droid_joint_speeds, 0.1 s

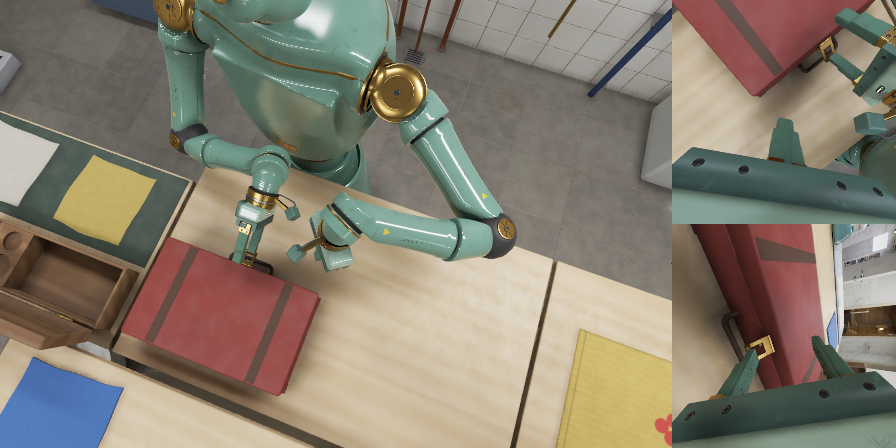R joints 43 1 -74 114 20 -125 17, 451 63 114, 86 8 -51, 51 4 86, 75. L joints 69 63 -48 137 125 -118 62, 392 228 193, 18 -18 -97, -71 -70 0, 0. Torso joints 285. Base. Camera 552 346 1060, -26 -13 -96, -46 89 0

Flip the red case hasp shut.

[0.04, 0.11, -0.12, -0.06, -0.14, 0.21, 0.09, 0.32, 0.01, -0.01, -0.01, 0.00, 0.00, -0.01, 0.01, 1.00, 0.000, 0.000, 0.000, 0.00]
